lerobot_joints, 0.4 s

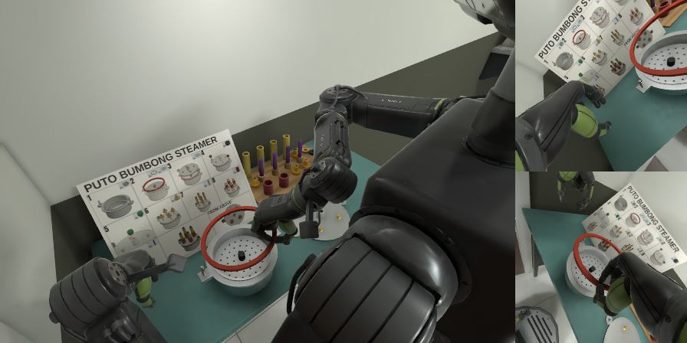R joints 83 1 -96 128 42 -94 97, 283 111 978, 1 3 -100, 88 48 3, 0, tips 18 34 107, 19 53 108, 7 46 63, -10 43 56, -22 42 51. L joints 7 28 31 126 52 -108 -19, 370 367 970, 0 0 -100, -93 36 0, 36, tips 15 -21 124, 24 -72 125, 7 -72 125, -10 -40 66, -21 -39 60. Torso joints 460. Base. Camera 11 356 1470, 61 -49 -62, -66 -75 -6
{"right_j1.pos": 82.7, "right_j2.pos": 1.2, "right_j3.pos": -96.1, "right_j4.pos": 127.8, "right_j5.pos": 42.0, "right_j6.pos": -94.0, "right_j7.pos": 97.4, "right_grip.pos": 0, "right_thumb_x.pos": 17.8, "right_thumb_y.pos": 34.2, "right_thumb_z.pos": 106.6, "right_index_x.pos": 19.0, "right_index_y.pos": 52.7, "right_index_z.pos": 107.8, "right_middle_x.pos": 6.5, "right_middle_y.pos": 45.6, "right_middle_z.pos": 62.5, "right_ring_x.pos": -10.3, "right_ring_y.pos": 42.6, "right_ring_z.pos": 56.0, "right_little_x.pos": -22.1, "right_little_y.pos": 41.9, "right_little_z.pos": 50.7, "left_j1.pos": 6.6, "left_j2.pos": 27.6, "left_j3.pos": 31.2, "left_j4.pos": 126.1, "left_j5.pos": 51.7, "left_j6.pos": -108.3, "left_j7.pos": -18.9, "left_grip.pos": 37, "left_thumb_x.pos": 14.8, "left_thumb_y.pos": -21.3, "left_thumb_z.pos": 124.0, "left_index_x.pos": 24.0, "left_index_y.pos": -72.3, "left_index_z.pos": 124.7, "left_middle_x.pos": 6.7, "left_middle_y.pos": -72.0, "left_middle_z.pos": 125.0, "left_ring_x.pos": -9.7, "left_ring_y.pos": -40.5, "left_ring_z.pos": 66.1, "left_little_x.pos": -20.9, "left_little_y.pos": -38.8, "left_little_z.pos": 60.0, "t1.pos": 460.4, "forward.pos": 0.0, "left.pos": 0.0, "turn_left.pos": 0.0}

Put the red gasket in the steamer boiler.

{"right_j1.pos": 79.2, "right_j2.pos": 3.9, "right_j3.pos": -101.3, "right_j4.pos": 128.7, "right_j5.pos": 32.5, "right_j6.pos": -91.0, "right_j7.pos": 99.7, "right_grip.pos": 0, "right_thumb_x.pos": 18.6, "right_thumb_y.pos": 38.9, "right_thumb_z.pos": 104.8, "right_index_x.pos": 21.0, "right_index_y.pos": 44.3, "right_index_z.pos": 101.4, "right_middle_x.pos": 6.5, "right_middle_y.pos": 45.6, "right_middle_z.pos": 62.5, "right_ring_x.pos": -10.6, "right_ring_y.pos": 42.1, "right_ring_z.pos": 55.8, "right_little_x.pos": -21.7, "right_little_y.pos": 41.9, "right_little_z.pos": 50.6, "left_j1.pos": 6.5, "left_j2.pos": 27.6, "left_j3.pos": 31.2, "left_j4.pos": 126.1, "left_j5.pos": 51.8, "left_j6.pos": -108.3, "left_j7.pos": -18.9, "left_grip.pos": 37, "left_thumb_x.pos": 15.0, "left_thumb_y.pos": -20.9, "left_thumb_z.pos": 123.9, "left_index_x.pos": 24.0, "left_index_y.pos": -72.4, "left_index_z.pos": 124.7, "left_middle_x.pos": 6.7, "left_middle_y.pos": -72.0, "left_middle_z.pos": 125.0, "left_ring_x.pos": -9.7, "left_ring_y.pos": -40.5, "left_ring_z.pos": 66.2, "left_little_x.pos": -20.7, "left_little_y.pos": -38.8, "left_little_z.pos": 60.0, "t1.pos": 460.4, "forward.pos": -0.2, "left.pos": -0.2, "turn_left.pos": 0.0}
